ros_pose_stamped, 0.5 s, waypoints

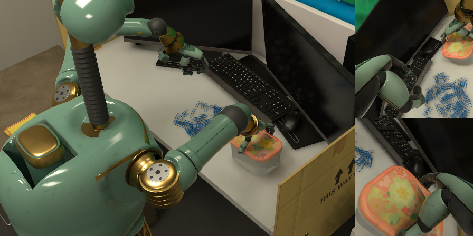R 525 -27 833, 0 4 -100, 100 0 0, 81, tips 13 -22 96, 18 101 97, 3 101 99. L 476 185 1006, 0 0 -100, -88 47 0, 4, tips 15 -28 91, 15 -51 92, 6 -36 62. Camera -259 -736 1888, 43 61 -67, 77 -63 -8
right_pose: {position: {x: 0.5252, y: -0.0274, z: 0.8330}, orientation: {x: -0.706, y: -0.708, z: -0.015, w: 0.016}}
right_gripper: {position: 0.0806}
right_thumb: {thumb_x: 0.0129, thumb_y: -0.0221, thumb_z: 0.0965}
right_index: {index_x: 0.0176, index_y: 0.1007, index_z: 0.0967}
right_middle: {middle_x: 0.0029, middle_y: 0.1008, middle_z: 0.0987}
left_pose: {position: {x: 0.4760, y: 0.1855, z: 1.0065}, orientation: {x: 0.517, y: -0.856, z: 0.001, w: 0.001}}
left_gripper: {position: 0.0037}
left_thumb: {thumb_x: 0.0148, thumb_y: -0.0275, thumb_z: 0.0906}
left_index: {index_x: 0.0155, index_y: -0.0512, index_z: 0.0920}
left_middle: {middle_x: 0.0055, middle_y: -0.0364, middle_z: 0.0623}

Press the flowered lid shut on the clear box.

right_pose: {position: {x: 0.5246, y: -0.0272, z: 0.8260}, orientation: {x: -0.706, y: -0.708, z: -0.015, w: 0.016}}
right_thumb: {thumb_x: 0.0133, thumb_y: -0.0056, thumb_z: 0.1030}
right_index: {index_x: 0.0170, index_y: 0.0891, index_z: 0.1014}
right_middle: {middle_x: 0.0031, middle_y: 0.0935, middle_z: 0.1007}
left_pose: {position: {x: 0.4756, y: 0.1856, z: 1.0065}, orientation: {x: 0.517, y: -0.856, z: 0.001, w: 0.001}}
left_gripper: {position: 0.0035}
left_thumb: {thumb_x: 0.0147, thumb_y: -0.0273, thumb_z: 0.0906}
left_index: {index_x: 0.0154, index_y: -0.0512, index_z: 0.0919}
left_middle: {middle_x: 0.0055, middle_y: -0.0364, middle_z: 0.0621}
